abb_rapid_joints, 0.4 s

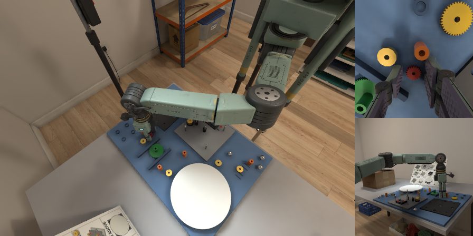R joints -23 102 96 83 77 86 -8, 778 -189 33, 0 0 -100, -79 -62 0, 31. Torso joints 555. Base. Camera 894 138 666, -34 -40 -85, -71 70 -4
MoveAbsJ [-22.8,102.4,95.8,83.4,77.1,85.6,-7.5], vmax, fine, tool0;
g_MoveTo 31.4;
Set_torso [554.7];
Set_base [0.0,0.0,0.0];

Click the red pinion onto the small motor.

g_MoveTo 10.4;
